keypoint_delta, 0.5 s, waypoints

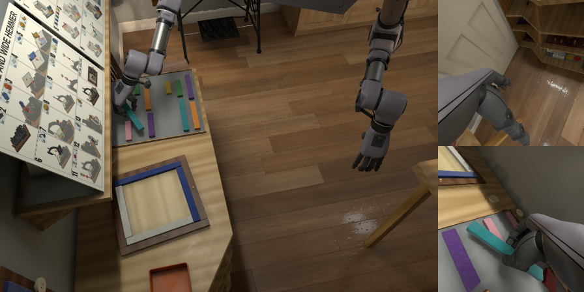R -386 1015 876, 5 100 7, -79 9 -60, 21, tips 15 29 125, 22 65 125, 5 64 126, -11 41 60, -27 38 55. L 465 965 637, 12 92 36, 29 -38 88, 96, tips 15 12 123, 26 -105 124, 5 -106 125, -16 -106 122, -40 -102 103. Base. Camera 1881, -2 82 57, 100 3 0

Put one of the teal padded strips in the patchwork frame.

R531501400479497517517499523t501507498i500498499m500496499r500500500l500500500 L500500500499500501499500501 B500500500
